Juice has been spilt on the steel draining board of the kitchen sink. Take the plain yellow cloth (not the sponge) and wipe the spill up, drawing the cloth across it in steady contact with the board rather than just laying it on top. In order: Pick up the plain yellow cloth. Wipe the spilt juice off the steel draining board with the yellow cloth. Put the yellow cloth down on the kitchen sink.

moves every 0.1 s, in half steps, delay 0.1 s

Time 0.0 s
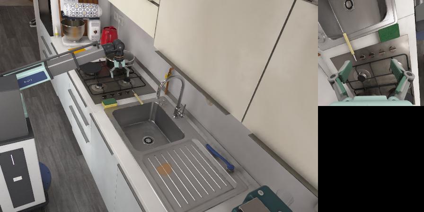C536 R466740652511599493403509476096e438691646

hold
R490502515500494500500
R472504537500486500497
R452508564500476497500
R437510586500468497496
R427512601500462497500
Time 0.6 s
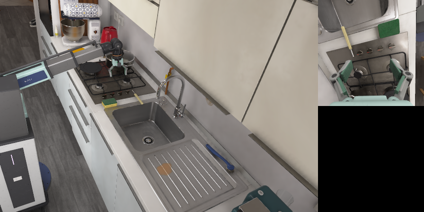C536 R459741661513599494407510465092e431692653

R422512607500460497500
R419514607500458497500
R419512607501458496496
R422512607501458496500
R422512607500458497500
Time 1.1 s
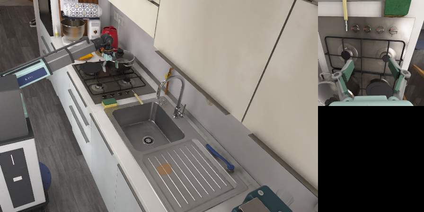C536 R442743685517599498423512438088e414695671

R421514608501458498500
R421514608501460498497
R421512608501460498507
R421512608500460497500
R421512608501458496500
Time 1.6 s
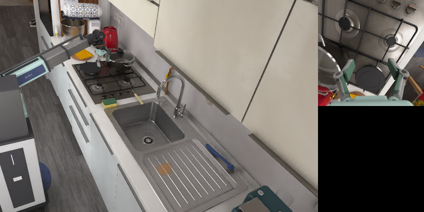C536 R426746708519598504446513417085e398697689

R421514608501458496497
R419514607500458497500
R421512608500458497495
R421512608501460496500
R420512606499460494500
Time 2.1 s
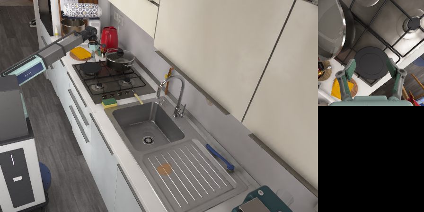C536 R408749732520598509474514404080e383700707

R420512606499460492500
R421512608498460490497
R421512608498460490500
R421514608498460490500
R421514608498460490500
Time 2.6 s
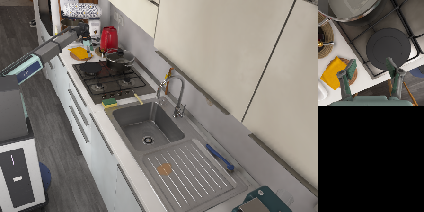C536 R391752756523596514505513401077e367703726

R421512608498460490497
R419512607498460490500
R419512607498460490500
R419512607498460490500
R421512608498460490496
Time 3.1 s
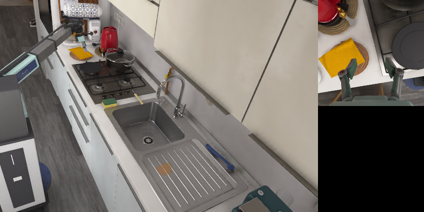C536 R374755779525595519535509407074e351706746

R421512608498460490500
R421512608498460490500
R422514607498460490500
R423514605498460490500
R431512593499464492500
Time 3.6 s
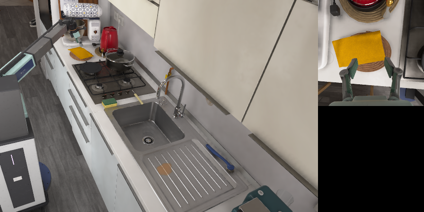C536 R357757803526593524562503422070e337709766

R443508575498472493503
R462504549499482494500
R481502526500490497500
R492500509500496500495
hold
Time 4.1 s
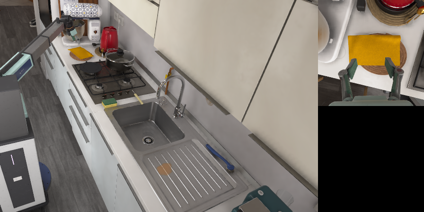C536 R350758814526593527572500431073e330710774

R500500500
hold
hold
R507522501
R514544501
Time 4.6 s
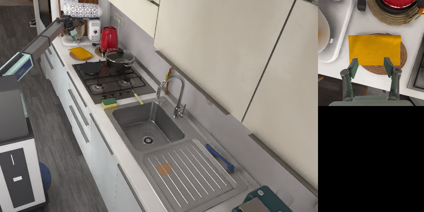C536 R350759814526593527572500431068e330710775

R522570502
R523584504
R522582502
R520576501
R517558504
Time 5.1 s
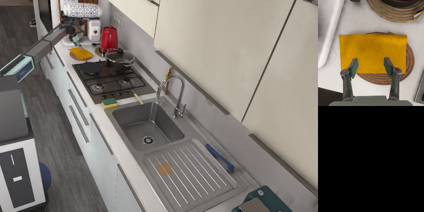C536 R355777814526593527572500431068e334725775

R513546506
R511536509
R509530508500500500487
R506520505
R502508501500500500474
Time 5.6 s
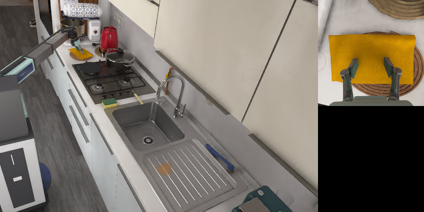C536 R357783816526593527572500431068e336732776

R500502500
R500506500500500500490
R499508502500500500490
R499508502500500500490
R498506499499500502490
